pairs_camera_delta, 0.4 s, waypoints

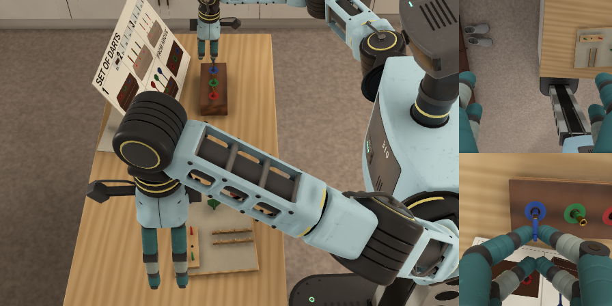R -67 -293 1631, -8 63 77, 8 77 -63, 1, tips 18 -9 131, 19 9 131, -19 6 130, -19 -6 130. L -83 116 769, 1 63 78, -3 -77 63, 112, tips 19 66 131, 19 -66 131, -19 -66 131, -19 66 131. Base. Camera 1194, -1 -63 -78

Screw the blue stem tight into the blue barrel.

R: position x=+6 y=-12 z=+11 rotation rx=+0.7 ry=+37.1 rz=+45.5 grip=-1 thumb thumb_x=+0 thumb_y=+4 thumb_z=-2 index index_x=+0 index_y=-7 index_z=-3 middle middle_x=+0 middle_y=-4 middle_z=-2 ring ring_x=+0 ring_y=+4 ring_z=-2 | L: position x=+0 y=+0 z=+0 rotation rx=+0.1 ry=+0.0 rz=+0.0 | base forward=+0 left=+0 turn_left=+0.0
